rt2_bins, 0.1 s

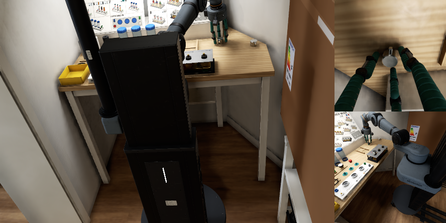R 736 -245 845, 15 -5 -99, -55 82 -13, 54. Base. Camera -932 -225 1632, 78 17 -60, 10 -98 -15

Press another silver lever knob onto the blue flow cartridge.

0 128 128 128 128 128 128 147 128 128 128
